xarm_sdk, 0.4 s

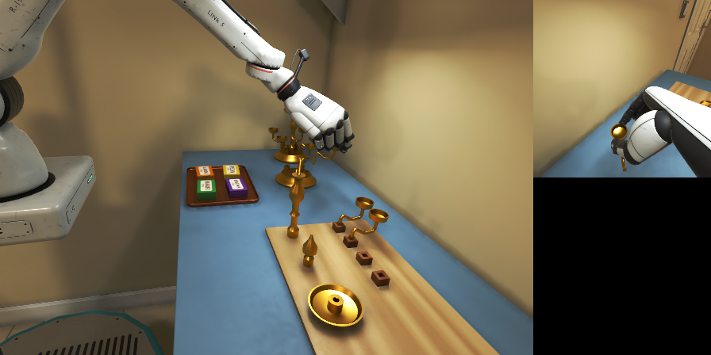R 824 30 160, 51 30 -80, 41 -91 -7, 16, tips 21 42 176, 21 94 177, 9 64 89, -14 60 80, -31 60 72. Base. Camera 393 -678 392, 29 87 -39, 95 -30 5
arm.set_servo_cartesian([824.1, 30.0, 160.1, -175.0, -36.2, 21.6])
arm.set_gripper_position(100)
arm.move_thumb(21.0, 41.7, 175.8)
arm.move_index(21.4, 94.0, 177.4)
arm.move_middle(9.1, 64.1, 89.2)
arm.move_ring(-14.2, 60.4, 79.8)
arm.move_little(-31.1, 59.9, 72.4)
base.move(0.0, 0.0, 0.0)

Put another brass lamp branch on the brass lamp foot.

arm.set_servo_cartesian([820.1, 83.4, 140.1, -179.9, -39.8, 16.8])
arm.set_gripper_position(6)
arm.move_thumb(23.2, 61.7, 170.1)
arm.move_index(24.9, 75.0, 172.2)
arm.move_ring(-14.3, 60.7, 79.4)
arm.move_little(-30.2, 59.1, 72.4)
base.move(0.0, 0.1, 0.0)
